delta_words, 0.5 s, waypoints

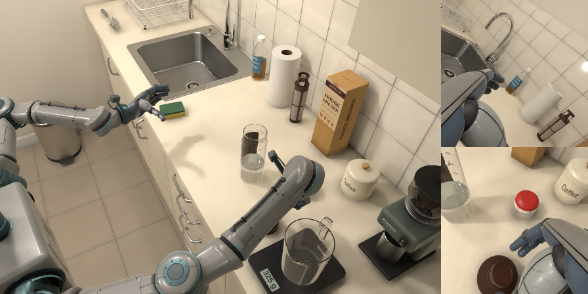R 151 803 580, -51 86 2, 70 40 58, 61, tips 15 10 122, 24 85 123, 6 86 123, -9 31 79, -18 32 70. L -171 703 901, 99 15 1, 1 0 -100, 93, tips 15 34 107, 21 -127 102, 4 -128 106, -12 -128 103, -31 -122 80. Camera 916, 0 71 70, 100 0 0

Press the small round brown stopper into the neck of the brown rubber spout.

R left 9 down 14 away 1 tipaway 0 close 3t501501500i500499500m500498499r500499499l500500500 L right 0t500500500i500501500l500500500
